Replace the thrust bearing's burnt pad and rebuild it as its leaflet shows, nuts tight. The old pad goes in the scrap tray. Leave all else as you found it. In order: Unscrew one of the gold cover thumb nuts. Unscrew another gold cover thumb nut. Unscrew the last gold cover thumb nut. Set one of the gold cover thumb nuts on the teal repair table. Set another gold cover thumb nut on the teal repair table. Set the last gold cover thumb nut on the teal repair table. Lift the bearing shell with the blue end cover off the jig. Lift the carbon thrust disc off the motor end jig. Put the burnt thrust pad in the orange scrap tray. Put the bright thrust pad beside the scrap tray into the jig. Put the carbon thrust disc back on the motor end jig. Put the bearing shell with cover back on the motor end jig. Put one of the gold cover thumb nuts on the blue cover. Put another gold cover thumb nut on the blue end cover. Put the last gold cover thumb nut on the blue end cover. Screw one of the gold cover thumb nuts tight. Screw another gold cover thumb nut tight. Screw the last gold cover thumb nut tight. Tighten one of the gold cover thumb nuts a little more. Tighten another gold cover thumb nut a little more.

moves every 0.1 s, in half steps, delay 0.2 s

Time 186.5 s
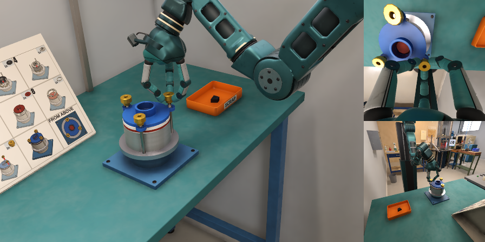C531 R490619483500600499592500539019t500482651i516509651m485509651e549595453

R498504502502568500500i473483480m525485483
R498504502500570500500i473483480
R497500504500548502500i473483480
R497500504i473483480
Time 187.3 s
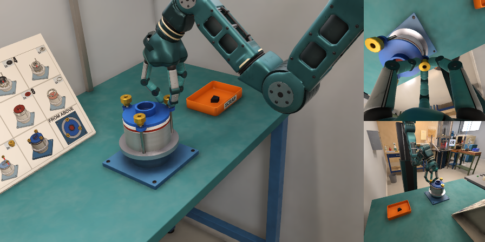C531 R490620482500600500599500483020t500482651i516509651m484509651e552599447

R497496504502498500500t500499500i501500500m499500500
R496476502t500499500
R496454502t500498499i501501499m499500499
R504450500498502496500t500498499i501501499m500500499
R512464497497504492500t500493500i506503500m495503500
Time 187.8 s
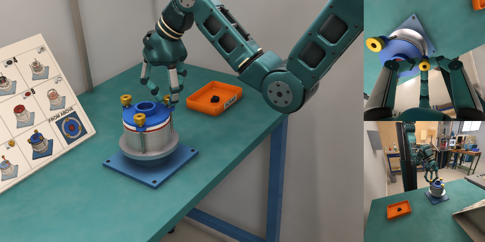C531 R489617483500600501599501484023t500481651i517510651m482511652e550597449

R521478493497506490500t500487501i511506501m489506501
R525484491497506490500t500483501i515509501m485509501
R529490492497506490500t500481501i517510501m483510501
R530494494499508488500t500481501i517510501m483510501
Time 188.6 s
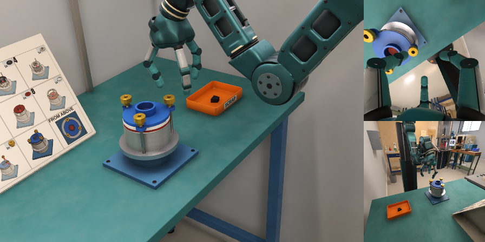C531 R499610480511599497596489476087t500447652i545526653m455526653e548596450

R506534499497502492500t500485500i514508500m486508500
R504536500
R512526499
R524510499
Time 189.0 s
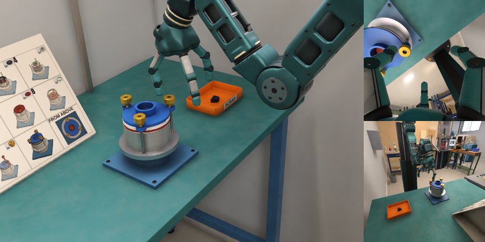C531 R502616479517598495595483474134t500424652i565538653m435538653e550598448

R529500508
R529498519
R536498514t500506502
R542500499t500508502
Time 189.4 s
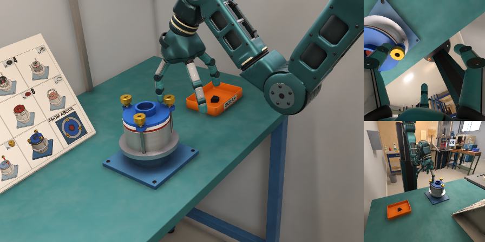C531 R505617480516599495595483474140t500418651i566538653m434538653e554599448

R530500478t500509502
R507500461t500510503
R488500451t500506502
R473502449
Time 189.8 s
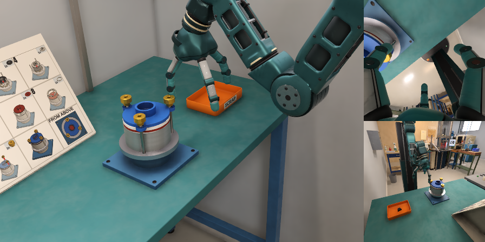C531 R512617480516599495594484472136t500423652i566538653m434538653e557601446

R460504471t500496499
R456504499t500493498
R477502527t500492498
R503500540500500500500t500492498
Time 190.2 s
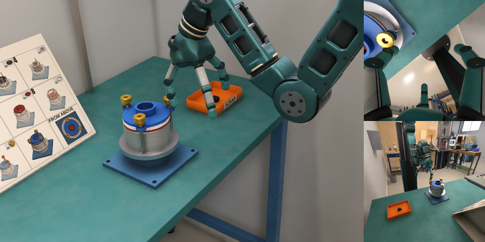C531 R505618473516599495595483474132t500430654i566538653m434538653e554601444

R520500546t500494498
R528500543
R537500524t500507502
R540500499t500509503
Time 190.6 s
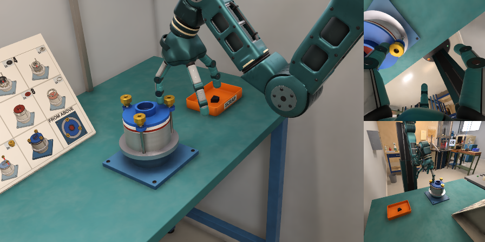C531 R507618481516599496595483475142t500415650i566538653m434538653e554600447

R521502477t500508503
R500502464t500506502
R481500458t500503501
R469500458t500498499
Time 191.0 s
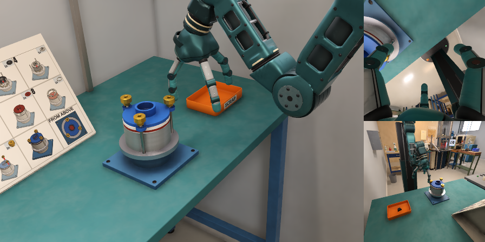C531 R512618479516599496594483472133t500428654i566538653m434538653e557601445

R456500473t500492498
R453500496t500488498
R472500522t500485497
R497502541t500486497
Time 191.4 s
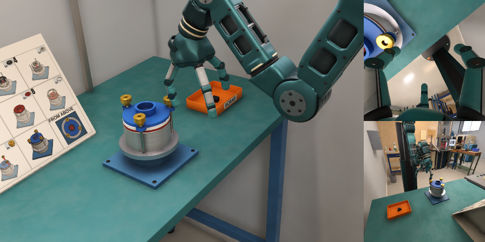C531 R507618473517599495595483473129t500435654i566538653m434538653e554601444

R516502548t500492497
R526500543
R535498520t500503501
R537498493t500504502
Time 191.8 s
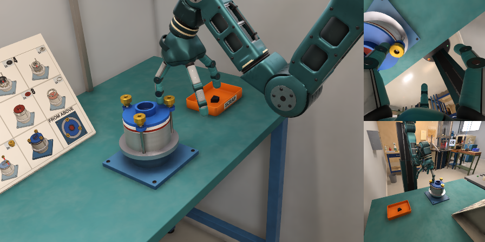C531 R506618480516599495595483474142t500416650i566538653m434538653e554600447

R519500473t500506502
R499500462t500509503
R482500454t500509503
R471500445t500506502
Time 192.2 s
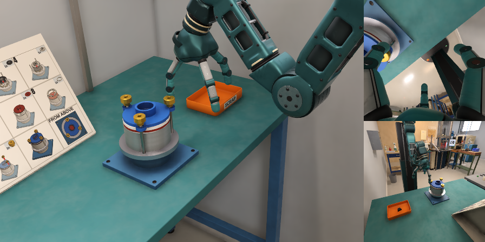C531 R512618480516599496594484471140t500418651i566538653m434538653e557601446

R458502451
R449504464t500496499
R462504503t500485497
R484506534t500483496
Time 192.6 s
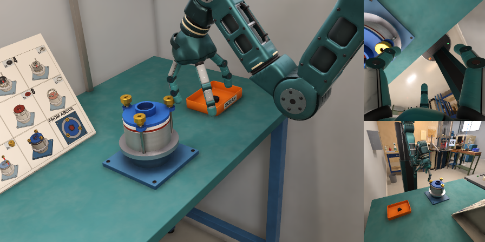C531 R508617474516599495594483470126t500439655i566538653m434538653e554601443

R505504540
Rt500495499
R509498505t500501500
Rt500504501
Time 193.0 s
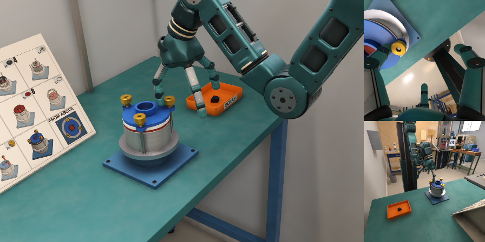C531 R505618478516599495595483474141t500417650i566538653m434538653e553600446

R500498498t500507502
R508498515t500509503
R522498530t500509503
R537498522t500510503
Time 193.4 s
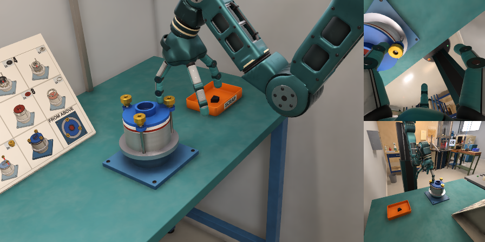C531 R505618479517599496595483474141t500417650i566538653m434538653e554600447

R542498499t500511503
R525500475t500509502
R500500464
R481500460t500498499
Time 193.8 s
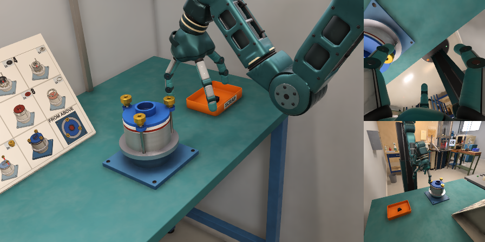C531 R512618481516599495595483473135t500426653i566538653m434538653e557601446

R471500463t500493499
R461502481t500489498
R458502501t500487497
R473502524t500486497
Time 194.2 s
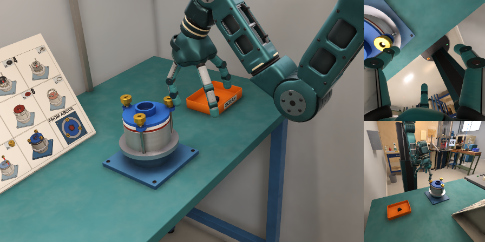C531 R509618473516599495595483473130t500433654i566538653m434538653e555601443

R495502539t500487497
R514502545t500493498
R525500541t500499499
R535498522t500503501
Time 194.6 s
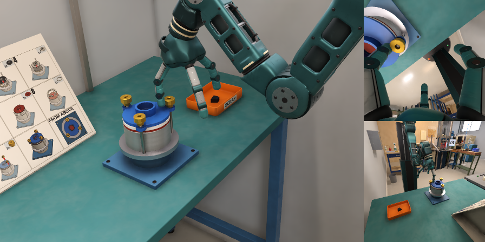C531 R505618477517599495595483475141t500416651i566538653m434538653e554600446

R536496500t500505501
R519500477t500506502
R500504464t500509502
R484502454t500508502
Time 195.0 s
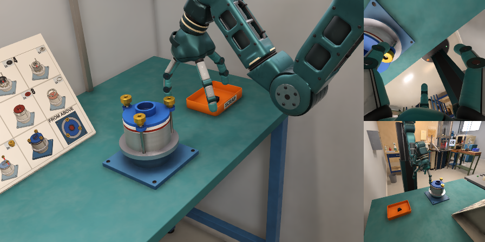C531 R511618481516599496595483473142t500415650i566538653m434538653e557601446

R475502445t500506502
R462502452t500503501
R452504470
R463504507t500487498
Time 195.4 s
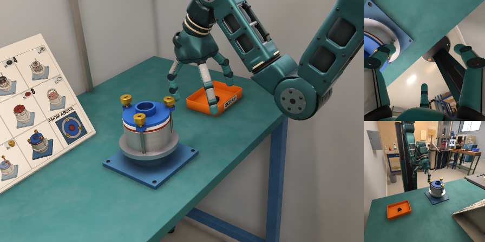C531 R510618476516599495593484468129t500434654i566538653m434538653e556602443

R487506538t500484497
R510502563t500486497
R525498569t500491498
R547496536t500501501
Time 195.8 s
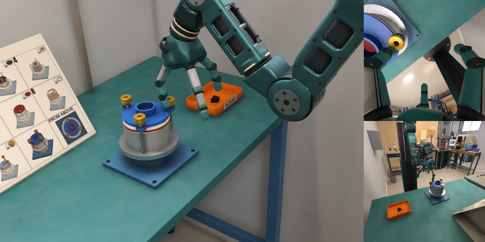C531 R505618478516599496595483475141t500417650i566538653m434538653e554600446

R555496491t500504501
R528498462t500506502
R488502455t500505501
R468504454
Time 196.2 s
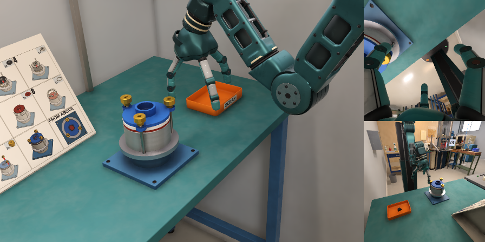C531 R514618481516599495595483474139t500419652i566538653m434538653e558602446

R464506456
R451504476t500493499
R446502501t500491498
R469500530t500492498
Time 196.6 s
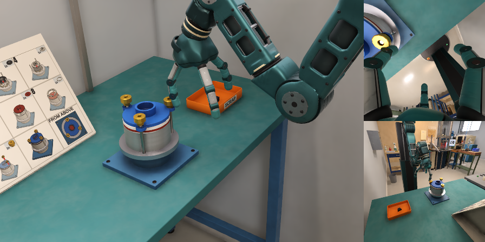C531 R508618472517599495595483473134t500428653i566538653m434538653e556602443

R506500548t500498499
R523498558t500502500
R529496553
R543498521t500506502
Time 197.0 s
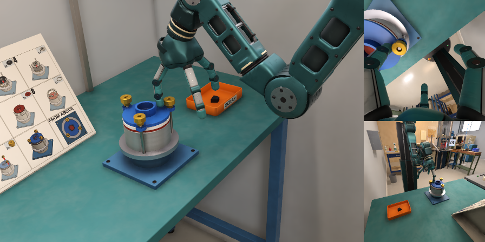C531 R505618480517599495595483474140t500418651i566538653m434538653e554600447

R551498486
R526500463t500500501
R492500455
R472502453
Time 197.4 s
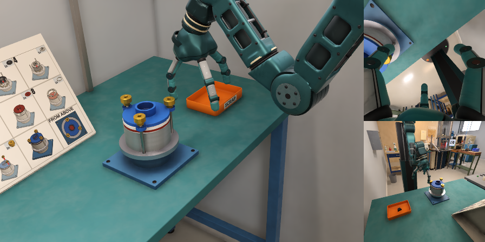C531 R513618481516599495595483474136t500424653i566538653m434538653e558602446

R464506452t500496499
R450508470t500492498
R445506499t500491497
R473502530t500494498
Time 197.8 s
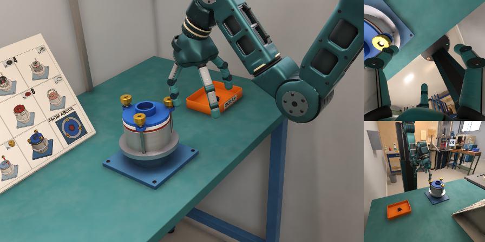C531 R509618472516599496595483473134t500428654i566538653m434538653e556602442

R510500549t500500499
R527496555t500502501
R528494551t500504501
R545496521t500507502
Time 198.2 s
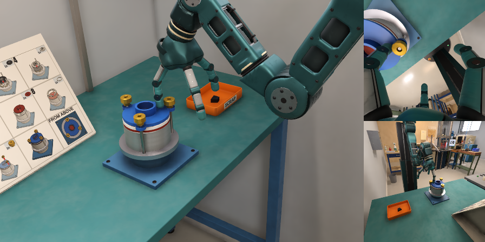C531 R505619480516599495595483474140t500417651i566538653m434538653e554600447

R553500487
R528502464t500501500
R491500457
R472500453t500499500
